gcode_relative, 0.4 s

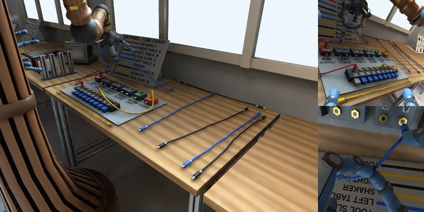R 539 139 152, 18 -14 -97, 60 80 0, 0, tips 0 -9 165, 79 0 179, 0 8 166, -117 0 176. L 123 298 244, 84 -55 2, -19 -26 95, 195, tips 0 110 179, 110 0 179, 0 -109 179, -109 0 179. Camera -220 -1006 505, 63 64 -44, 72 -70 0

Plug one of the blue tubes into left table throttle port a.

T1 M100 (index) 9.4 0.0 -1.5
T1 M100 (ring) -8.0 0.0 -4.4
